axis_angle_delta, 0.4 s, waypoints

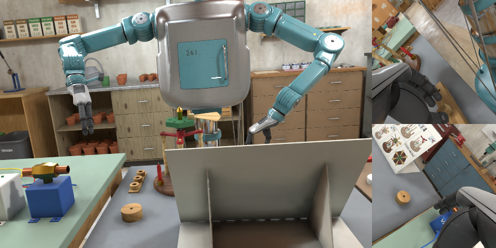R 458 -379 243, 0 1 -100, 93 37 0, 96, tips 15 -12 123, 21 106 124, 4 106 125. L 270 192 61, 0 0 -100, 0 100 0, 21, tips 15 -29 124, 21 -65 126, 5 -64 125. Base. Camera 1400 2 469, -97 -7 -25, -5 100 -8

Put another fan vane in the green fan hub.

right position: 0.0 0.0 0.0; thumb: 0.0 0.0 0.0; index: 0.0 0.0 0.0; middle: 0.0 0.0 0.0
left position: -0.1 0.0 -1.7; rotation: 0.46 -0.89 -0.01 0.5; gripper: 0.9; thumb: 0.0 -0.6 0.0; index: 0.0 0.8 0.0; middle: 0.0 0.5 0.0
